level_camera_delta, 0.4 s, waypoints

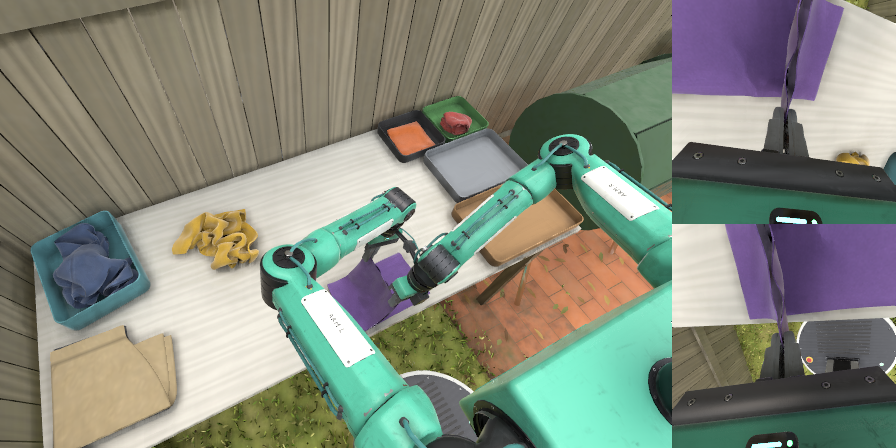R 176 930 339, -34 93 -9, 84 35 41, 3. L 111 930 474, -28 93 -22, -84 -35 -42, 3. Base. Camera 1067, 2 85 53, 100 -2 0

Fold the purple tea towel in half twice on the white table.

R532539516494500512499 L532540516495501511499 B500500500
